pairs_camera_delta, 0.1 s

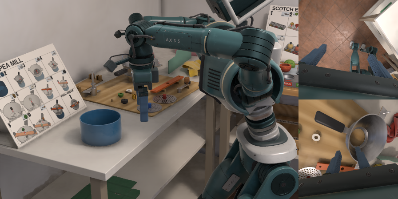R -54 -180 2240, -1 70 72, -7 -72 69, 38. L -19 24 1359, 3 93 37, -10 -36 93, 110. Base. Camera 1658, -3 -93 -37

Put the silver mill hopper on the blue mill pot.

R: position x=+2 y=+0 z=+16 rotation rx=+0.8 ry=+5.5 rz=+2.1 | L: position x=+0 y=+0 z=+0 | base forward=+0 left=+0 turn_left=+0.0
